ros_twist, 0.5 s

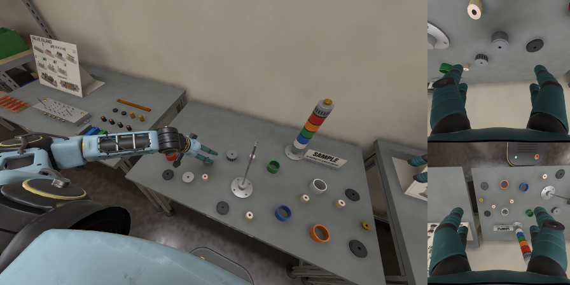R 415 -324 448, 0 0 -100, 0 100 0, 112, tips 19 -66 131, 19 66 131, -19 66 131, -19 -66 131. L 474 249 158, 57 -15 -81, 26 97 0, 112, tips 19 66 131, 19 -66 131, -19 -66 131, -19 66 131. Base. Camera 122 31 710, 57 26 -78, 41 -91 0

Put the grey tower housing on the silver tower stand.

right_twist: {linear: {x: 0.000, y: 0.000, z: 0.000}, angular: {x: 0.00, y: 0.00, z: 0.00}}
right_gripper: {position: 0.112}
right_thumb: {thumb_x: 0.000, thumb_y: 0.000, thumb_z: 0.000}
right_index: {index_x: 0.000, index_y: 0.000, index_z: 0.000}
right_middle: {middle_x: 0.000, middle_y: 0.000, middle_z: 0.000}
right_ring: {ring_x: 0.000, ring_y: 0.000, ring_z: 0.000}
left_twist: {linear: {x: 0.027, y: -0.008, z: -0.066}, angular: {x: 0.00, y: 0.00, z: 0.00}}
left_gripper: {position: 0.083}
left_thumb: {thumb_x: 0.000, thumb_y: -0.034, thumb_z: 0.001}
left_index: {index_x: 0.000, index_y: 0.030, index_z: 0.001}
left_middle: {middle_x: 0.000, middle_y: 0.030, middle_z: 0.001}
left_ring: {ring_x: 0.000, ring_y: -0.031, ring_z: 0.001}
cmd_vel: {linear: {x: 0.000, y: 0.000}, angular: {z: 0.000}}
